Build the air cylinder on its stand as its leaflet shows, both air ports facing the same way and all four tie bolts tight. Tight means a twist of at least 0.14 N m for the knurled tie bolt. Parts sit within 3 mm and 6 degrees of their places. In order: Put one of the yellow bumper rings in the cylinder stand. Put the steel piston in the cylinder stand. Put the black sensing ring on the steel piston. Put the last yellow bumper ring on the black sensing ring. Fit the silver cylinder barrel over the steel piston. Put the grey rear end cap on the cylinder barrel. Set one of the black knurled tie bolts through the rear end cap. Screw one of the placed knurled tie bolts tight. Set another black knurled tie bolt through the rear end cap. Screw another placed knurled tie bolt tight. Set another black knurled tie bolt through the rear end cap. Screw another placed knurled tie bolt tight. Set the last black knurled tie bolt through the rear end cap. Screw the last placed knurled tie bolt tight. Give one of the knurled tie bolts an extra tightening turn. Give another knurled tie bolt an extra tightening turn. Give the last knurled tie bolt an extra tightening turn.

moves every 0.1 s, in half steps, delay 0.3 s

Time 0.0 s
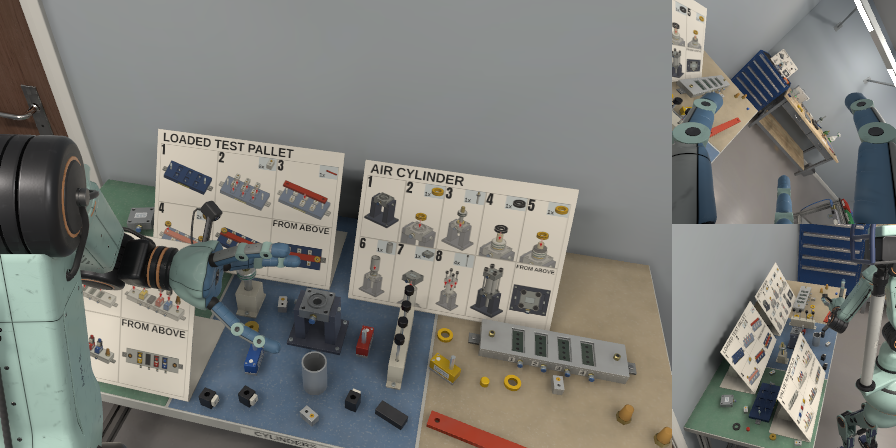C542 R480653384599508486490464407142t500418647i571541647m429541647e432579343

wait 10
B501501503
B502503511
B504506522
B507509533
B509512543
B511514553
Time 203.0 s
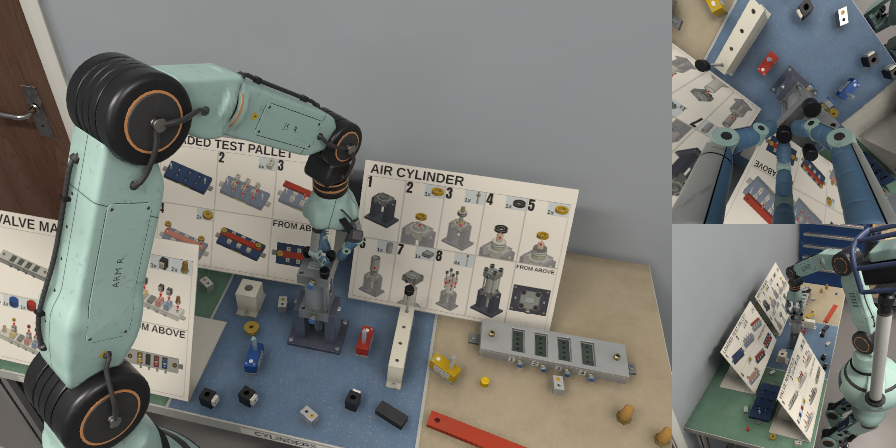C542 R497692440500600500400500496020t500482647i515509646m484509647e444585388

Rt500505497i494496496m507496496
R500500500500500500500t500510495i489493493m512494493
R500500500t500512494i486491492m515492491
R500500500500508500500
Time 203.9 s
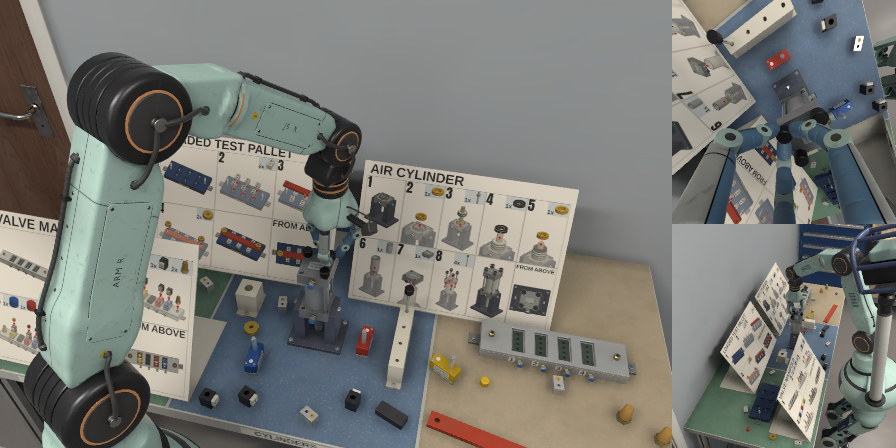C542 R497692440500600500402500480012t500486646i513508646m488507646e444586388

R498498499498604499500
R500500500500602500500
R498500499500604500500
R498498499498604499500
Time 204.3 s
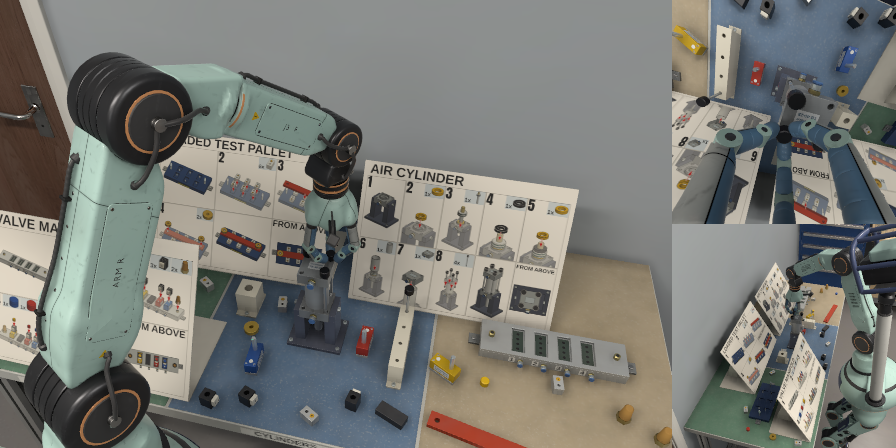C542 R497692440500600500417500555012t500486646i513507646m488507646e444586388

R498498499498604499500
R498500499500604500500
R498500499501604498500
R497498501500604500500
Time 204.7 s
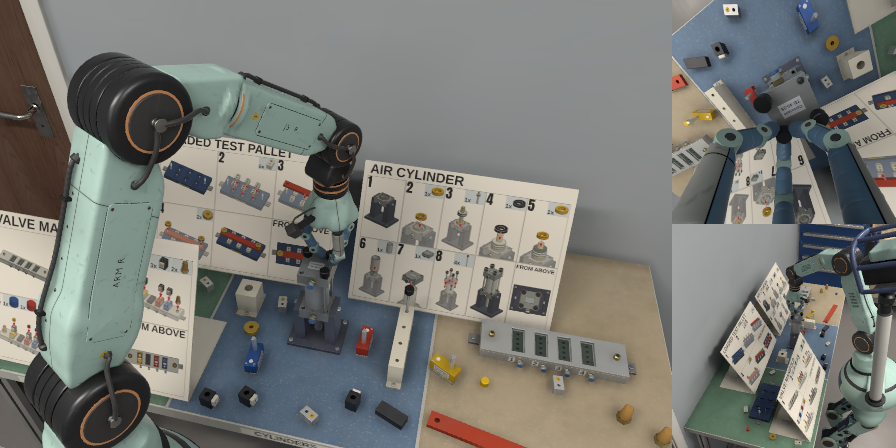C542 R498692440500600500480500598012t500486646i513507646m488507646e444586388

R499498502500602500500
R499500502498604499500
R497498501498606499500
R499498502500604500500
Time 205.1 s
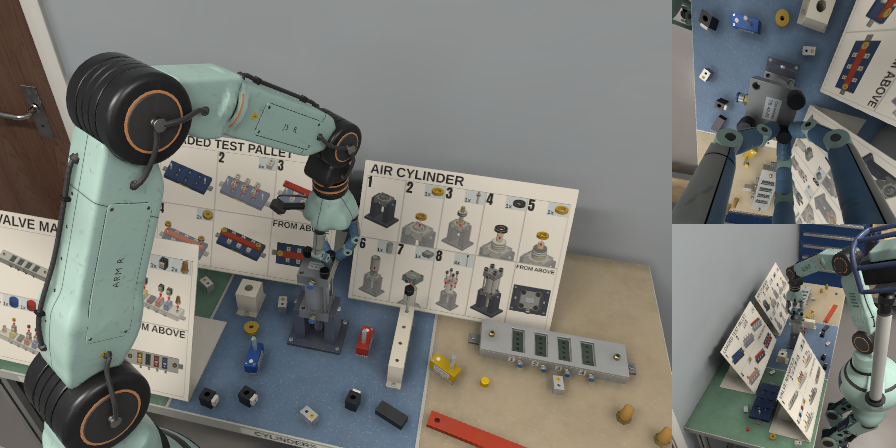C542 R498692440500600500563500577012t500486646i512507646m488507646e444585388

R499500502501604498500
R499498502501602498500
R499498502500604500500
R499500502500604500500
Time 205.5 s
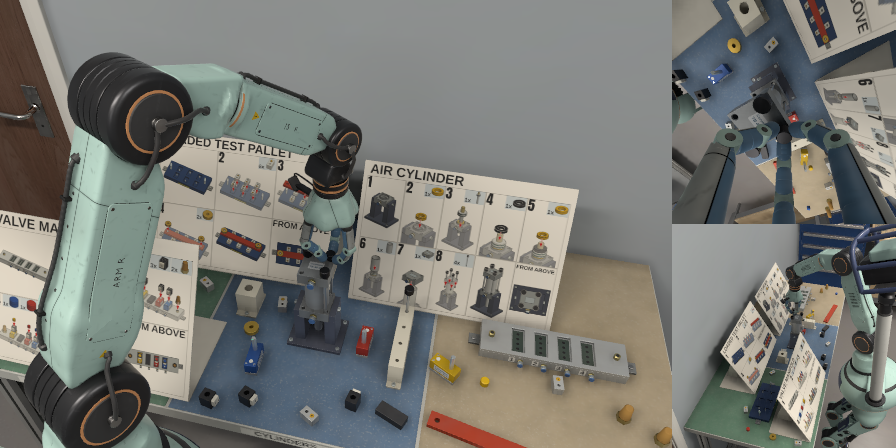C542 R497693440500600500598500519012t500486646i512508646m488507647e444586388

R499500502500604500500
R499498502500602500500
R499498502498604499500
R499498502499604497500i487491492m513491492
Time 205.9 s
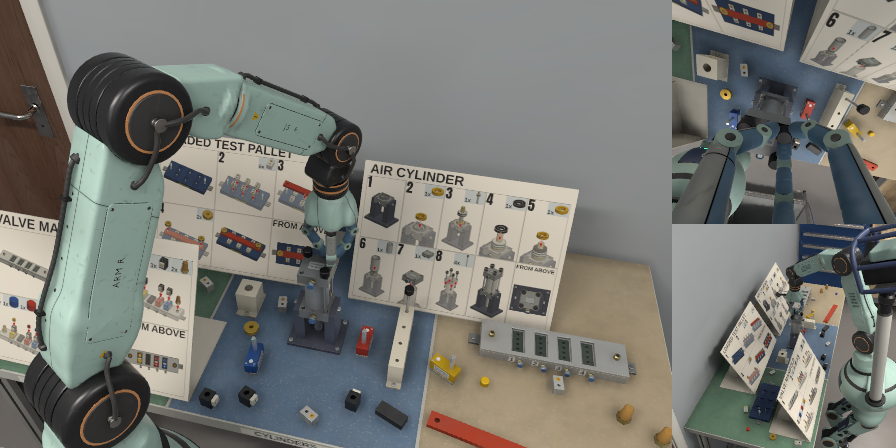C542 R497693440500600500582500443012t500486646i512508646m488507647e444586388

R500498500501604498500
R500498500500604500500
R502498501500596500500
R500498500500560500500
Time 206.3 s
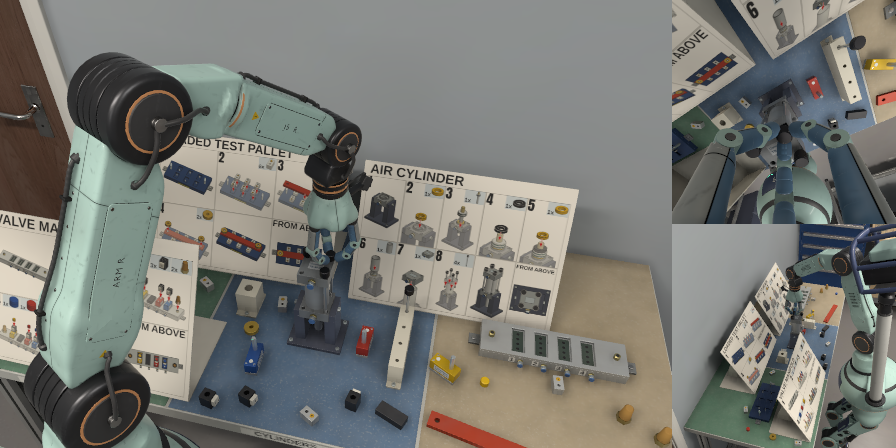C542 R497693440500600500518500402012t500486646i513508646m488507647e444585388

R500498500500520500500
hold
hold
hold
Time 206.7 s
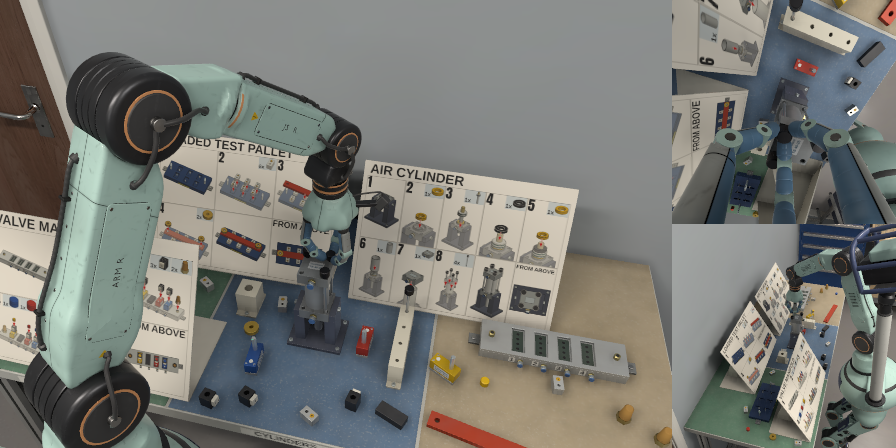C542 R497693440500600500455500411012t500486646i513507646m489507646e444585388

hold
Rm512490492
R502496501
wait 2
Rt500506498i493496497m506495497
R502494501t500500501i499500500m501500500
R502476501501498498500t500498500i502501500m498501500
R503458499501492498500t500496499i504502499m497502499
R510462497502480494500t500492499i507503499m493503499
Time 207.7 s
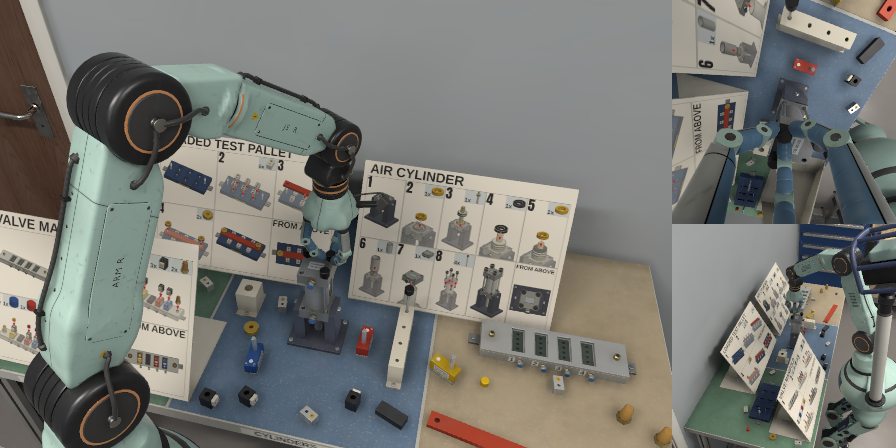C542 R497692440500600500454500411013t500485647i513507647m488508647e444586388

R519478495505470493500i505503500m493503500
R527494496505466491500
R530504494504464489500m498501500
R530510494502464488500
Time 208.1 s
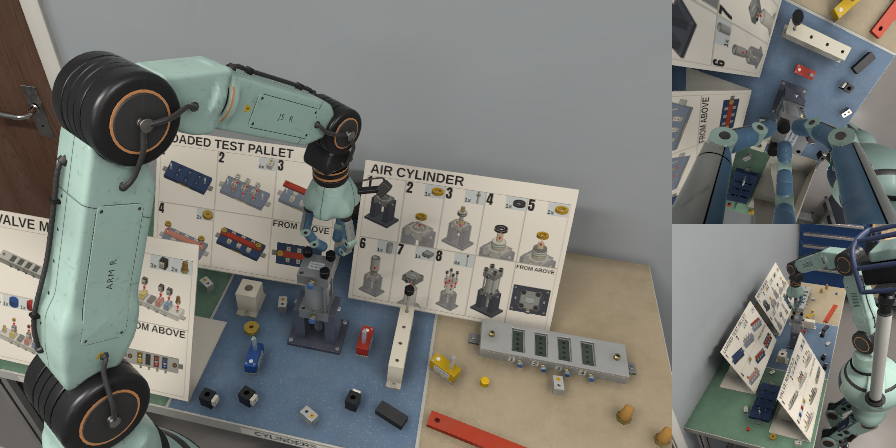C542 R499685440503600502464503407024t500480646i518510646m483510646e441584385

R530512494502464488500i501501500
R530516494502466488500
R530518494502466488500
R528516494502464488500
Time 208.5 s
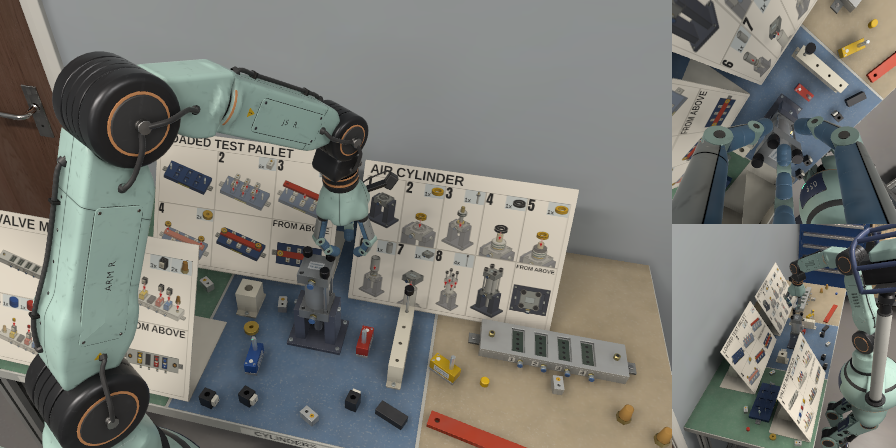C542 R506686439510599506491507401029t500477646i519511646m480511647e442584384

R528516494501464487500
R527518496501466487500
R527518496501466487500
R528518494499466485500
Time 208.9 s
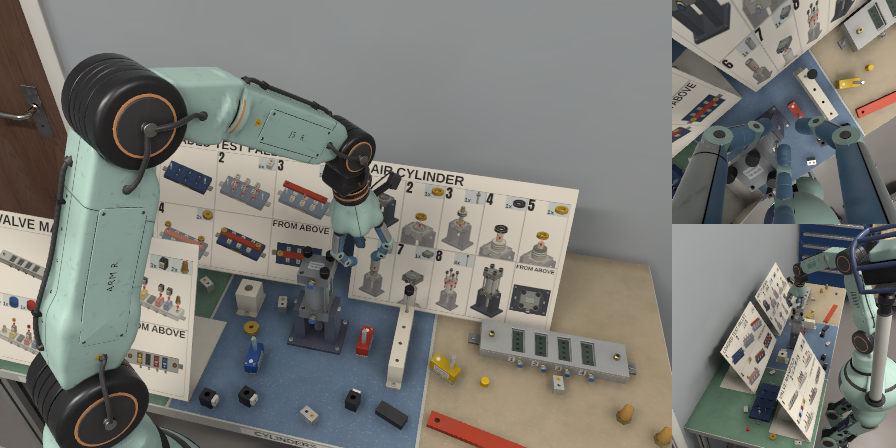C542 R513690438516598511519508402030t500477646i520512646m480511647e444584384

R526520493499466485500
R526520495498466484500
R527520496498466484500
R527520496498466484500
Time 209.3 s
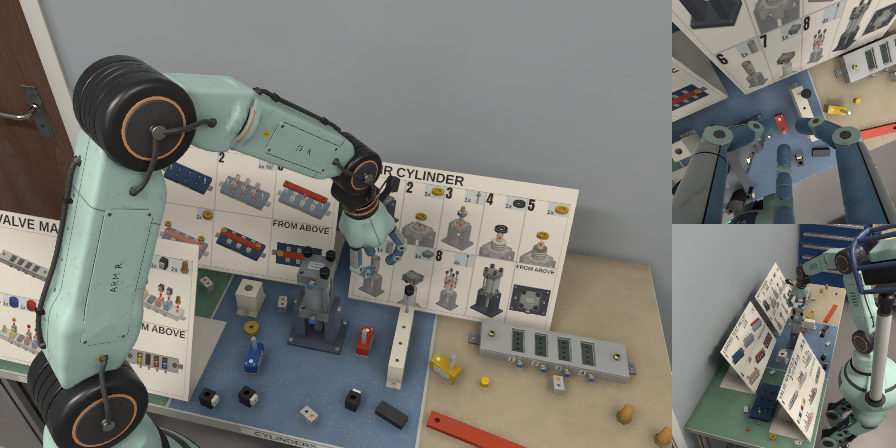C542 R519694437522596516544505410030t500477646i520512646m480511647e446585384

R526520495498466484500
R526520495496468483500
R526520495496468483500
R521518495495474485500
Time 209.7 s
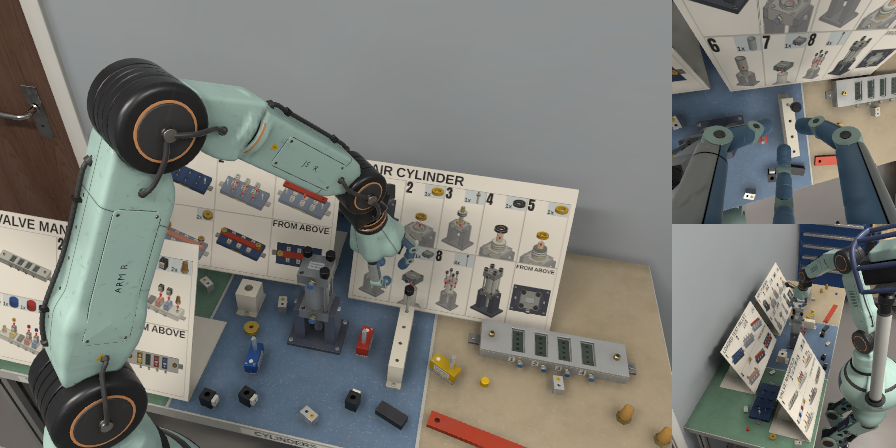C542 R525698436529593521566496425030t500477646i520512646m480511647e449586385

R517514496495480490500
R509506499498488495500
hold
hold
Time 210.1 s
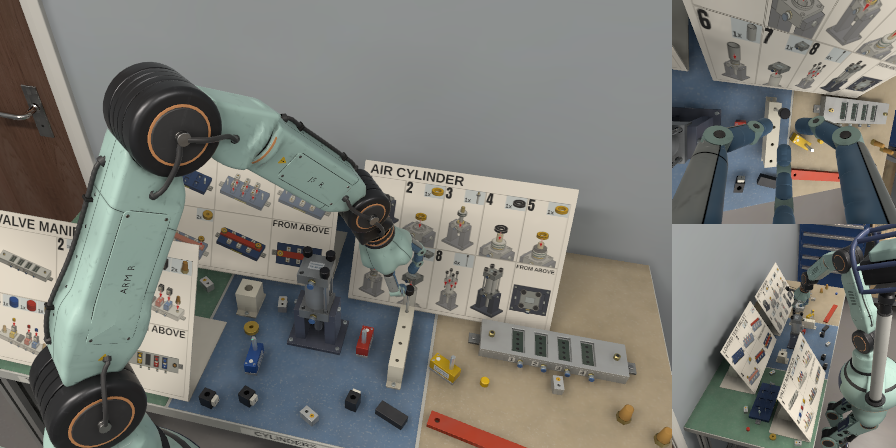C542 R530702435534591524580486441030t500477646i520512646m480511647e452588386

hold
hold
hold
R498502499
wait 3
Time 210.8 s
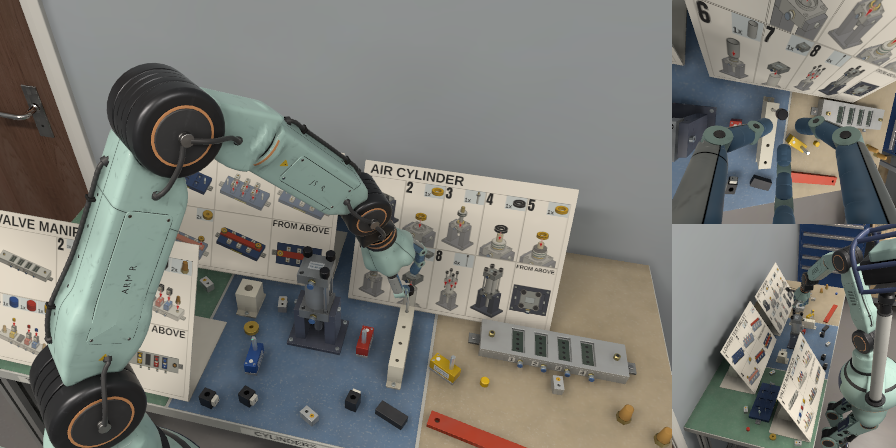C542 R531703435535590525581484444030t500477646i520512646m480511647e453588386

R508502507495500509500
R515506512489500517500
R520512514483500523500
R522516515479500528500
R518520513478500530500
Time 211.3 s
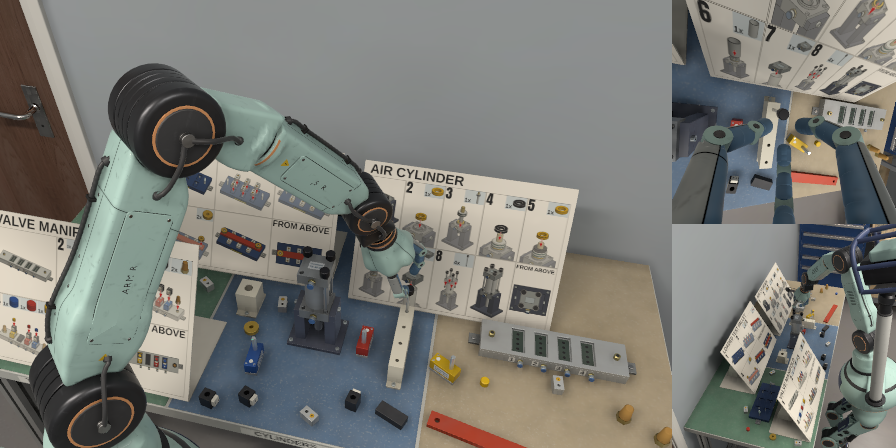C542 R531703436533592524582485444030t500477646i520512646m480511647e454589387

R513526511480500529500
R508528507484500524500
R505528504489500517500
R502530501495500509500
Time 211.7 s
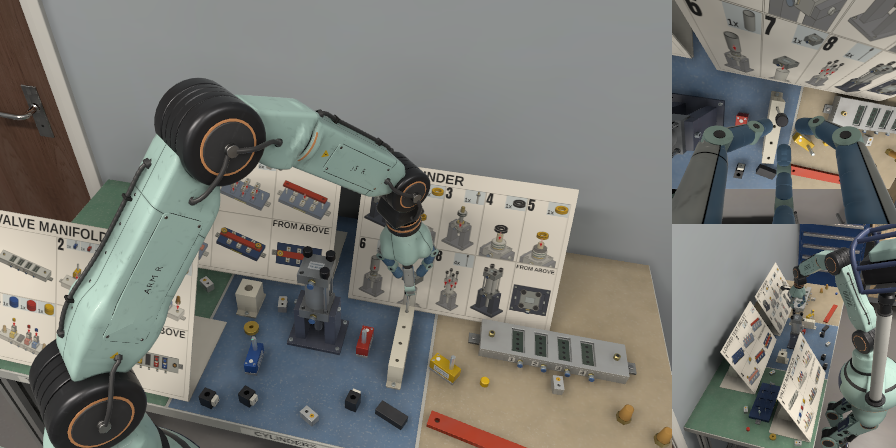C542 R535707438513599509584494446030t500477646i520512646m480512647e465598394

R500528500
R500518500
R500506500
hold
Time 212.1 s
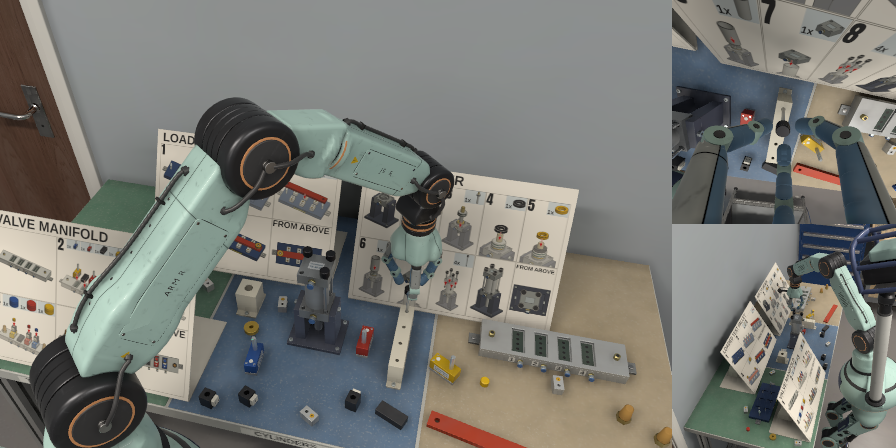C542 R536713439500600500584500446030t500477646i520512646m480512647e473606398

Rt500504500i496498500m504498500
hold
Rt500504500m504498500
Rt500504500i496498500m504497500
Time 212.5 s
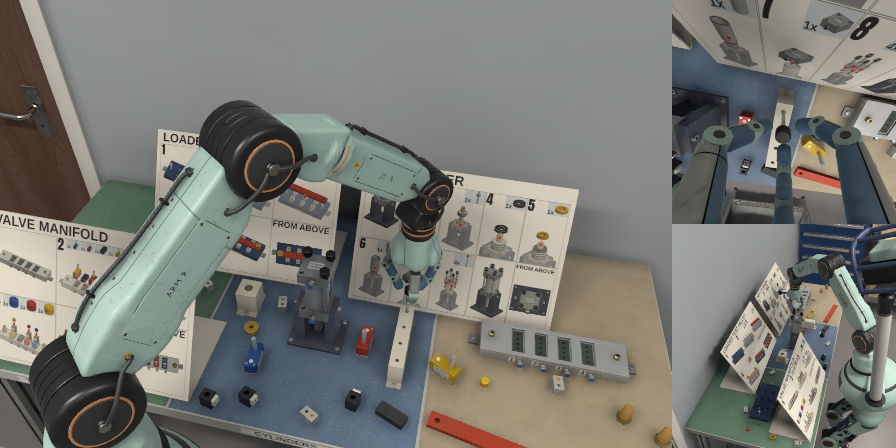C542 R536715439500600500584500446030t500477646i520512646m480511647e473607399

Rt500504500i496498500m504497500
Rt500504500i496498500m504497500
Rt500504500i496498500m505498500
Rt500499500i499499500m501499499
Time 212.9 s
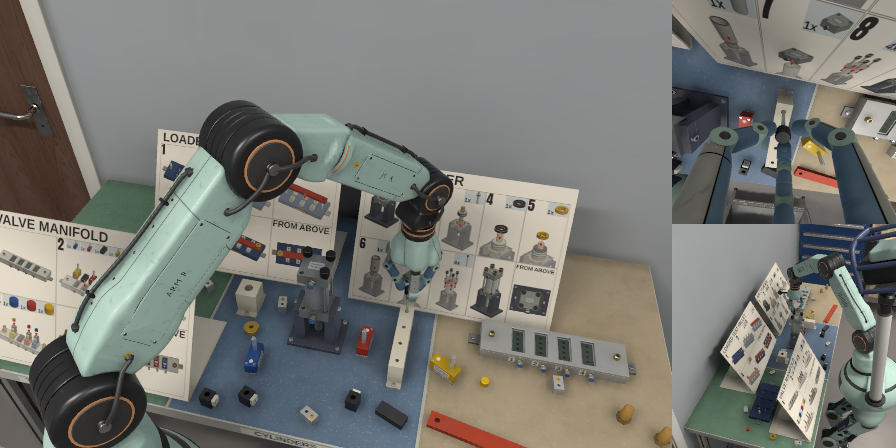C542 R536715439500600500584500446020t500482646i516509646m485509647e473607399

Rt500504498i494496497m506497496
Rt500508496i489494494m511494493
R500496500t500511495i486493492m514492492
R500478500m513493493
R500456500
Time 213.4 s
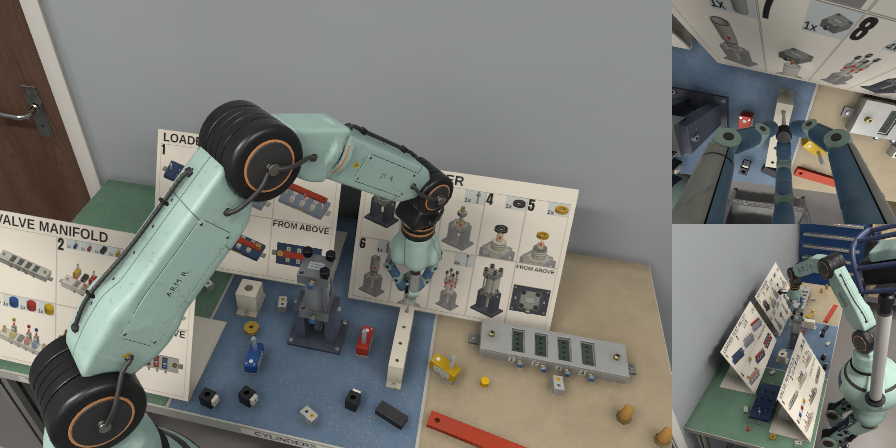C542 R536715439500600500584500446015t500484646i514508647m487507647e473607399

R500440500i488493493
R498434499
R496428499499494502500
R492424499499488502500
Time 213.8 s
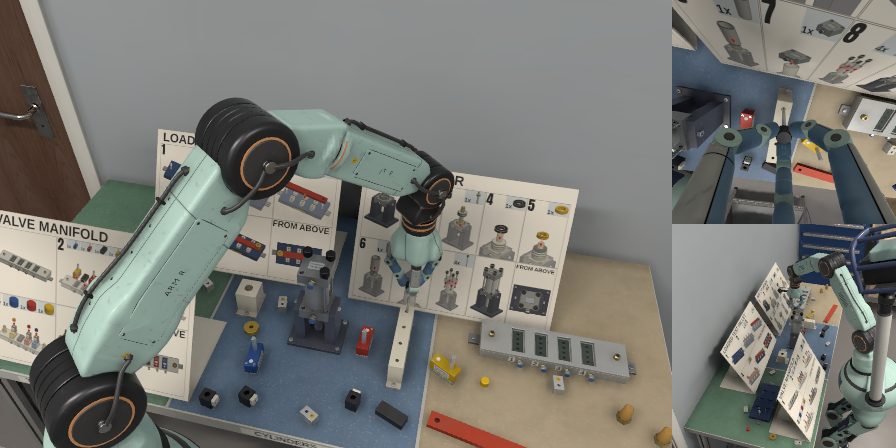C542 R536711439500600500584500446013t500485646i512508646m488507646e472605398

R477416498500482500500
R461412496500476500500
R446414494500472500500
R436422493499472502500
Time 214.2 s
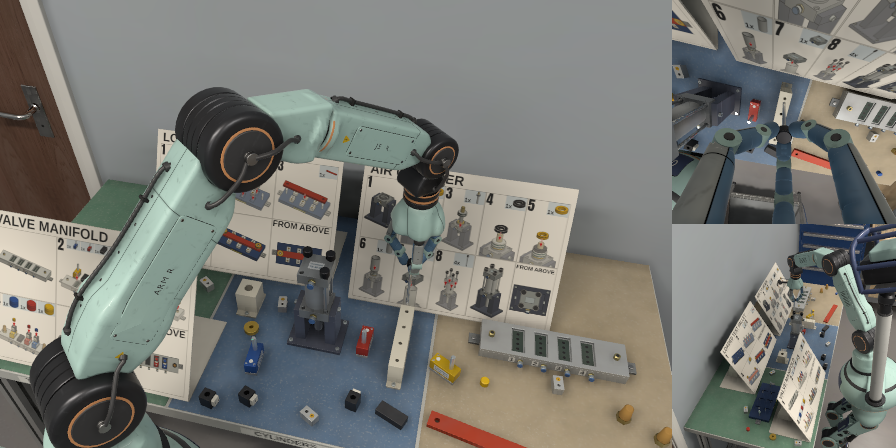C542 R535695439500600500587500450013t500485646i513507646m488507646e467600395

R428428492499472502500
R423434490499472502500
R418442490497472501500
R412448490497472501500
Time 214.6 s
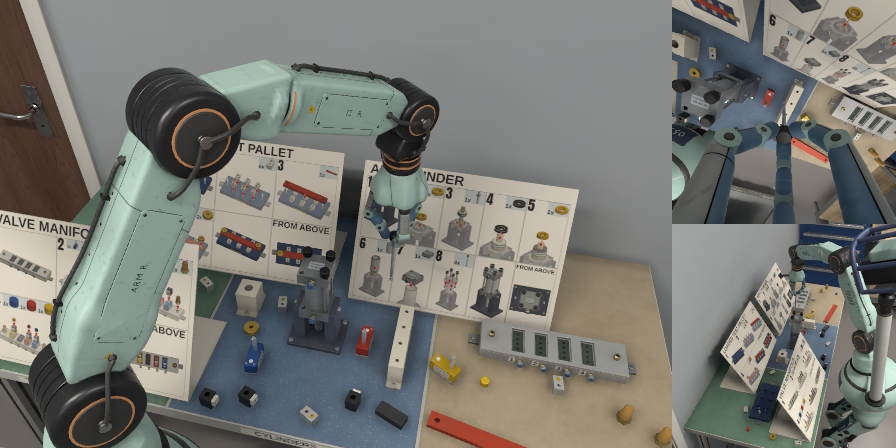C542 R524676437500600501595500468013t500485646i513507646m488507646e455590389

R408456488499472502500
R408468488499472502500
R412492490499474502500
R422514492499476502500i488492493m511493494
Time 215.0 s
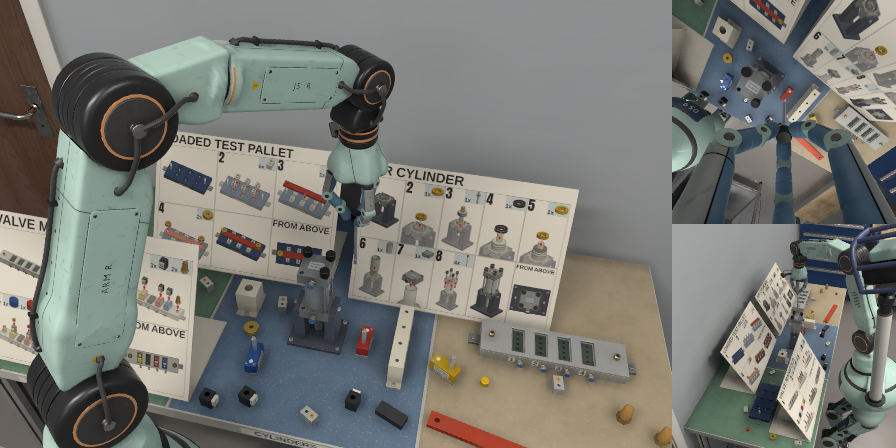C542 R506663435501600500599499489013t500485646i513507646m488507646e440582381

R453530495499484502500
R483532500501486503500
R497522501501458503500
R500508500499426502500
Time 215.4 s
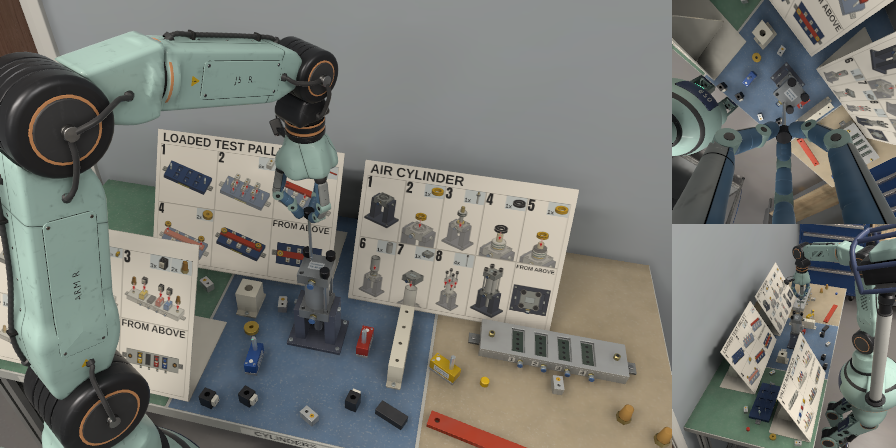C542 R487661432501600500600499509013t500485646i513507646m488507646e428578372

R500500500500412500500
R500500500502410501500
R500500500502408501500
R500500500500408500500
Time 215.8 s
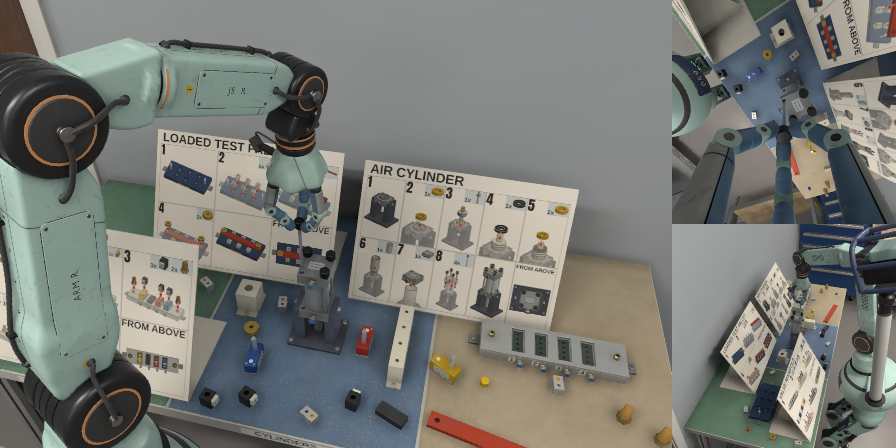C542 R485665432500600500591500541013t500485646i513507646m488506646e427578372

R500500500500408500500
R500500500500408500500
R500498500500410500500
R500498500500416500500
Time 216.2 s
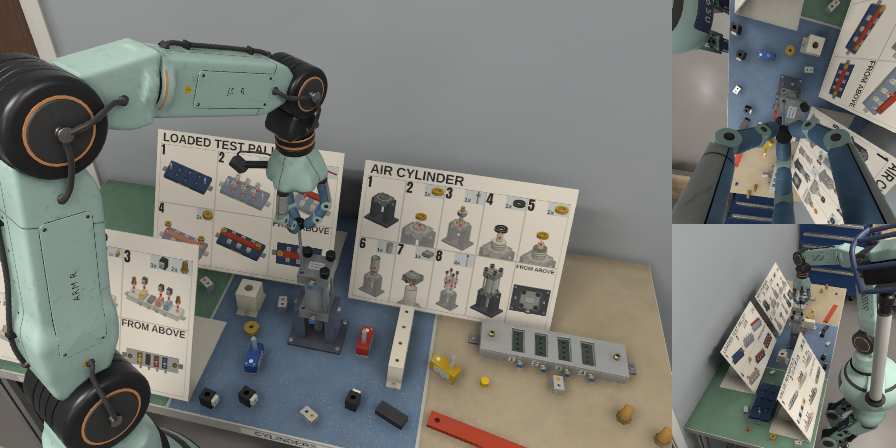C542 R485665432500600500544500590013t500485646i513507646m488506646e427578371

R500500500500448500500
R500500500500482500500
hold
hold
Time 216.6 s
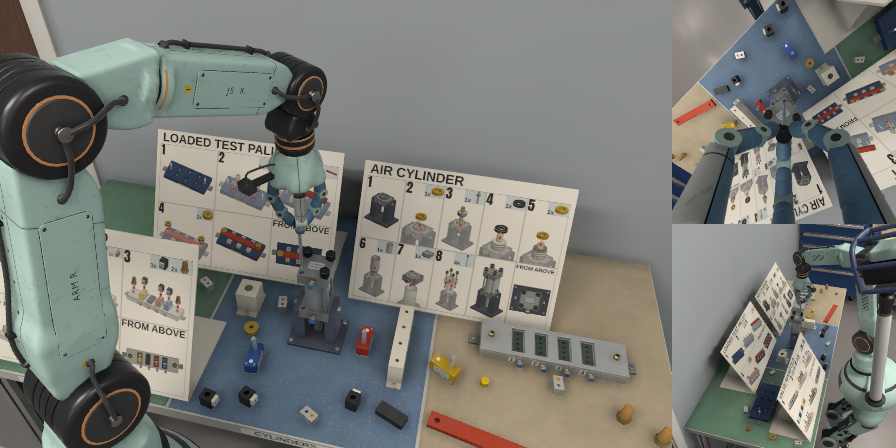C542 R484665432500600500478500598013t500485646i513507646m488506646e427578371

hold
R501504503497500501500
R500506504
R501508503
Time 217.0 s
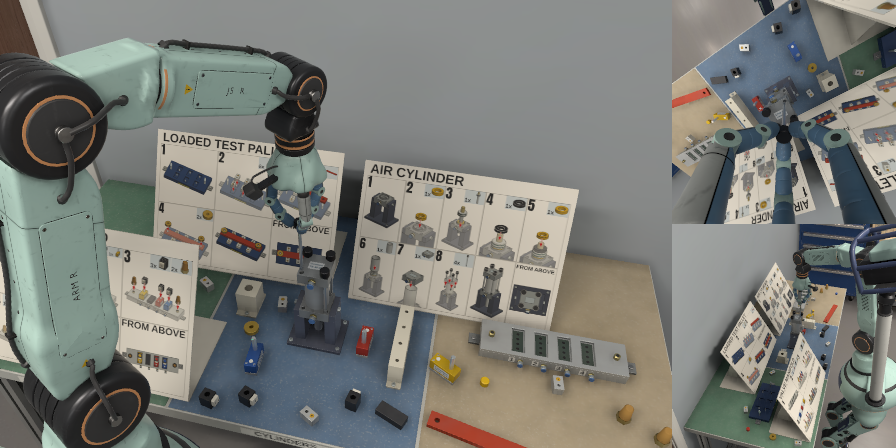C542 R484665432500600500470500595013t500485646i513507646m488506646e427578371

R500510500
R498510499
R500508500
R500506500
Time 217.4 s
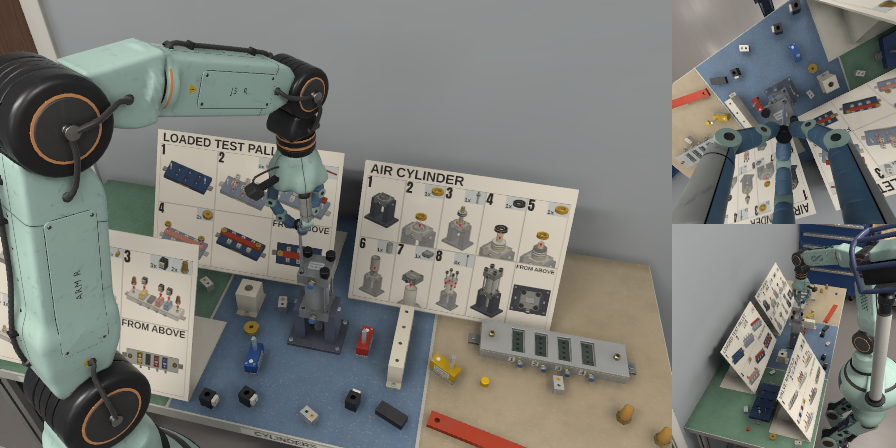C542 R485667433500600499470501595013t500485646i513507646m488506646e428578373

hold
hold
hold
R500518500
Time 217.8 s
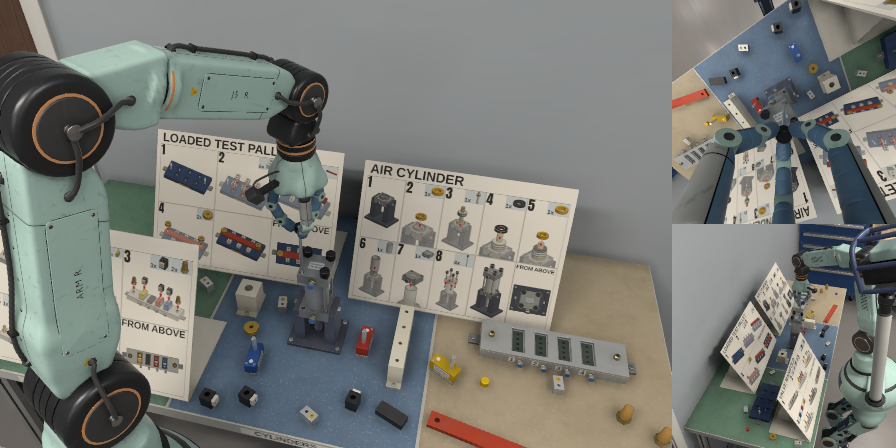C542 R485668433500600499470501595013t500485646i513507646m488506646e428578373

R500540500
R500556500
R500566500
R500568500
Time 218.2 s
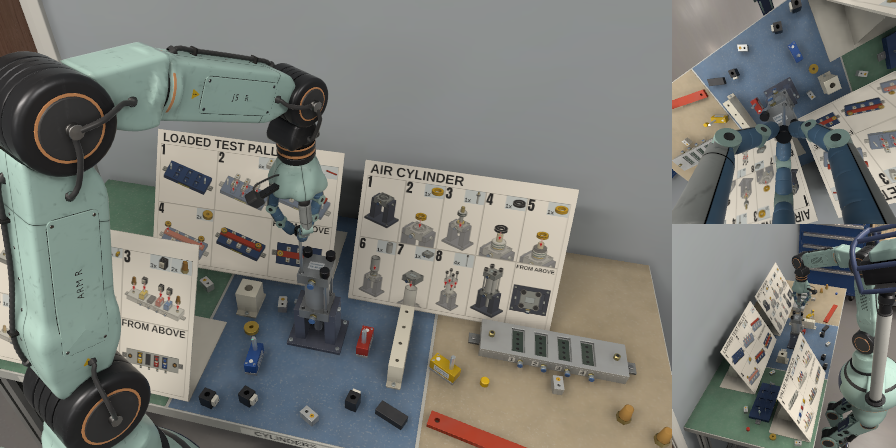C542 R485671433500600499470501595013t500485646i513507646m488506646e429578373

R500560500
R500542500
R500526500
R500512500
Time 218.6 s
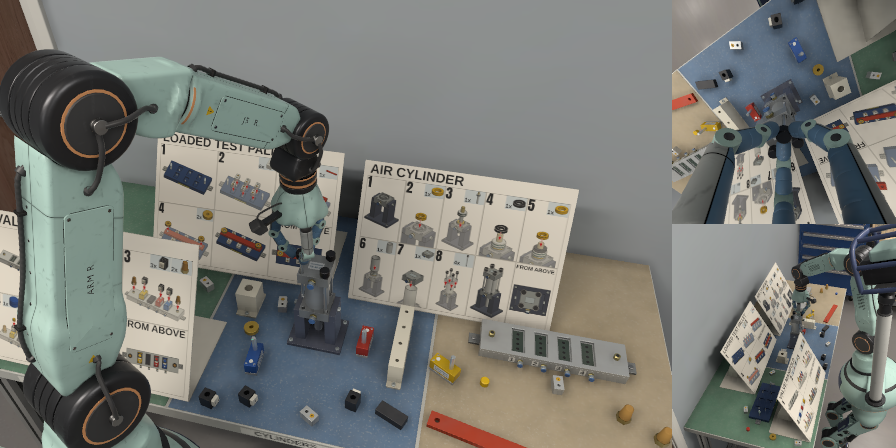C542 R485686433499600499470501595013t500485646i513507646m488506646e433580378

hold
hold
R500500500
R500502500
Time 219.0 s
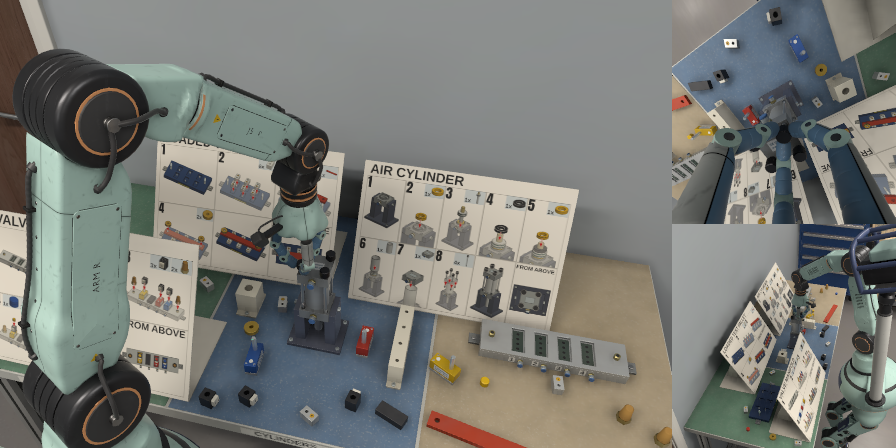C542 R485691433500600499470501595013t500485646i513507646m488506646e435581380

R500506500t500510495i488491493m510494495
R500508500
R502506501
R500500500
hold
R502500501
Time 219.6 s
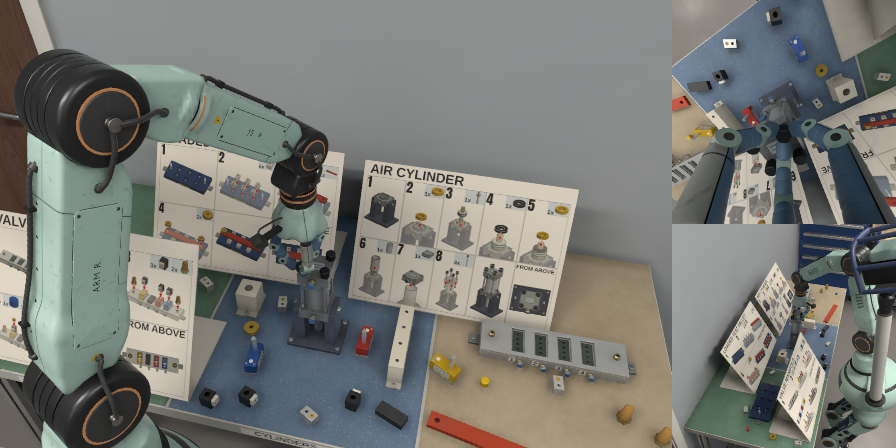C542 R484692432500600499470501595012t500485646i513507646m489506646e435581380

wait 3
R500500500500544500500
R501500498501588498500
R501500498499602497500
R498500499498602499500
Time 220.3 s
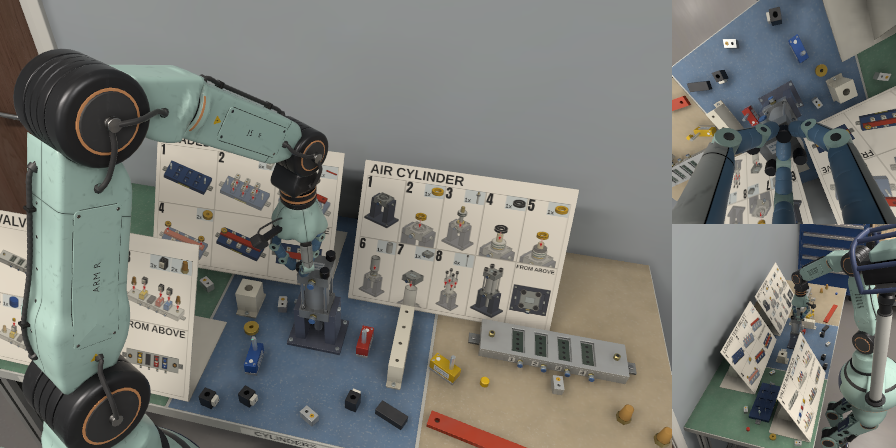C542 R484692432500600499470501595013t500485646i513507646m489506646e435581380

R500500500500604500500
R500500500501604498500
R500500500501602498500
R500500500501602498500t500511494i487493492m509494495
